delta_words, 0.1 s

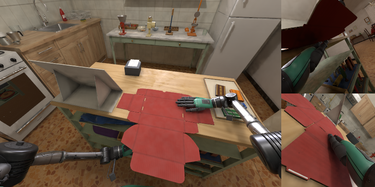R 312 565 418, -33 93 15, -91 -35 20, 32, tips 56 104 74, 27 146 95, 4 155 100, -17 145 97, -40 123 85. L 32 636 211, 79 60 11, -56 78 -28, 29, tips 55 -104 74, 27 -143 97, 4 -154 102, -18 -144 98, -40 -123 85. Base. Head 4 39. Camera 1337, 0 69 72, 100 1 0

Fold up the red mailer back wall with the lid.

R down 7 tipright 1 close 3t500500500i501499501m500495505r500500500l500500500 L right 0 open 1t500500500i500500500m500500500r500500500 B500500500 E500500
